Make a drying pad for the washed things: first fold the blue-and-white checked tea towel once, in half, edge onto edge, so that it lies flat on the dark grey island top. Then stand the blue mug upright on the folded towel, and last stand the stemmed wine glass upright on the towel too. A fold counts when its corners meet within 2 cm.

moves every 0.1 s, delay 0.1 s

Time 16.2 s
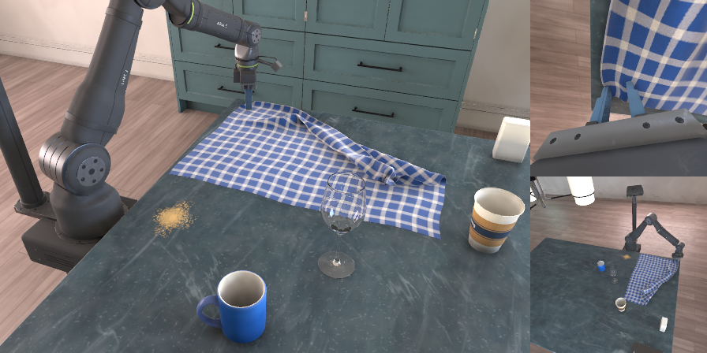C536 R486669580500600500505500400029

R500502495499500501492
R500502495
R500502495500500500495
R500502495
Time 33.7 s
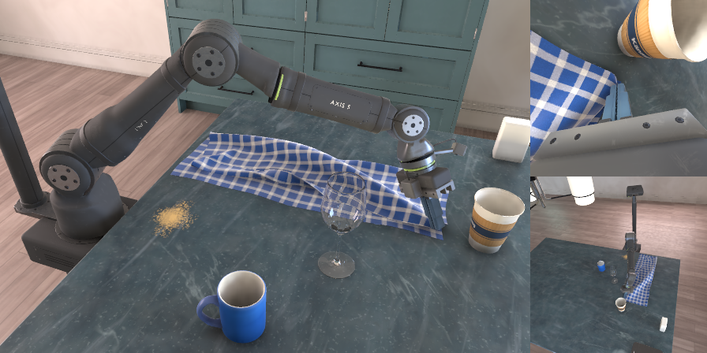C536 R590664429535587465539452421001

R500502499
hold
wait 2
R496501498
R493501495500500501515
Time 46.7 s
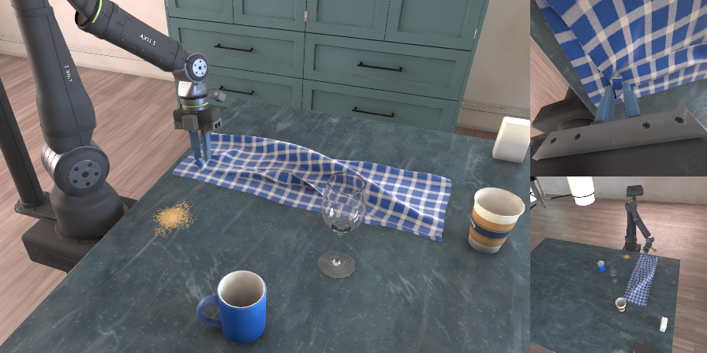C536 R459664497505597478593487465018

hold
hold
hold
R502499498
R504498498
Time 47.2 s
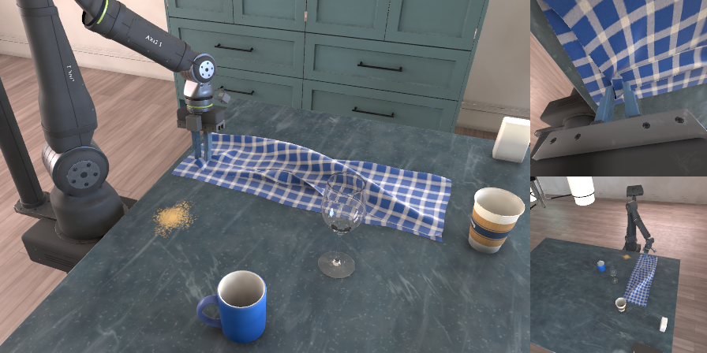C536 R459664497500598480593493464018

R505498498
R505498498
R503500498
R502503499
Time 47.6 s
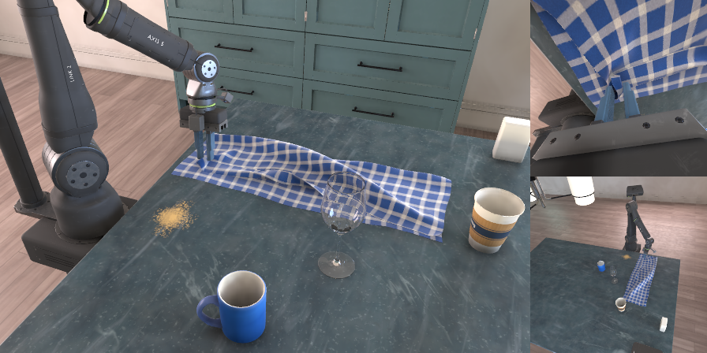C536 R461663496500598480593493464018

R501504499
R500504499
R500503500
R500502500
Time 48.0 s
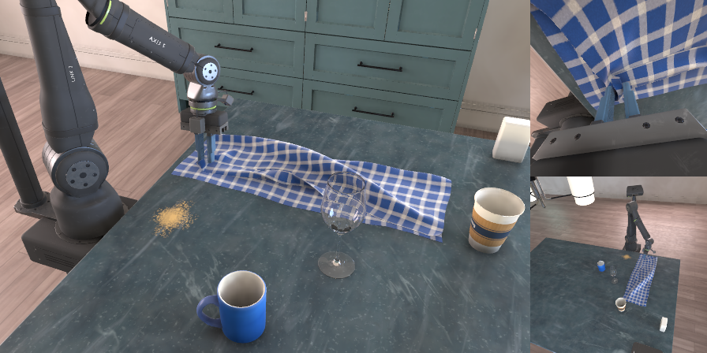C536 R461665496500598479593493464018

R500501500
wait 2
R500500500500500500491
R500500500500500500491
R500500500500500500491
hold
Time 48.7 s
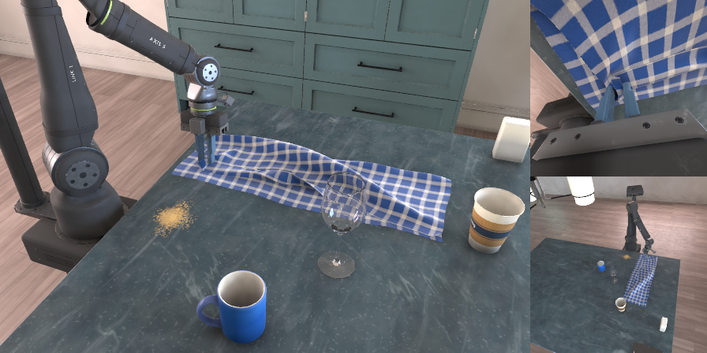C536 R461665496500598480593493464018

R500500500500500500495
hold
hold
hold
hold
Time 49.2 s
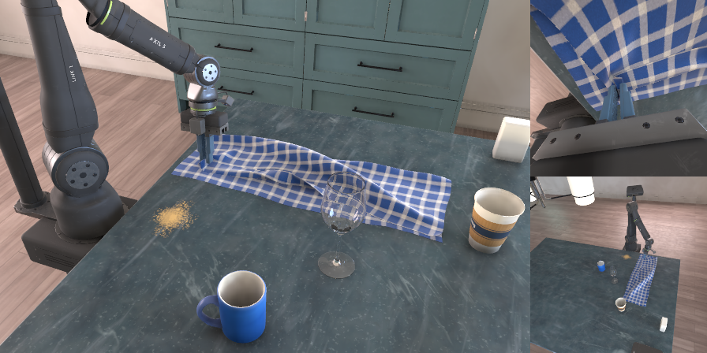C536 R461665496500598479593493464008

hold
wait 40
R500499500
R500492499500503500500
R499485498500507500500
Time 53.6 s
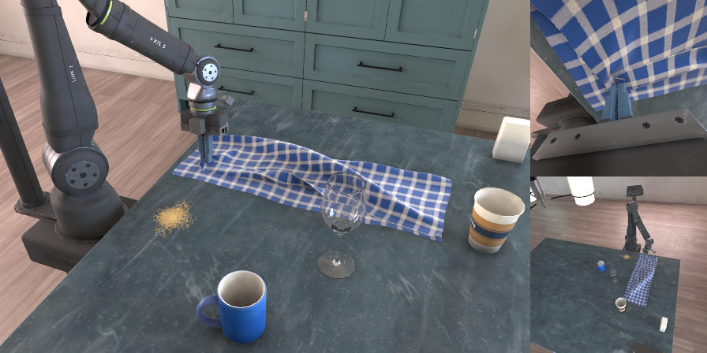C536 R461665496500598479593493464002

R497483497500514500500
R497486497500519500500
R497488498500519500500
R498490498500517500500
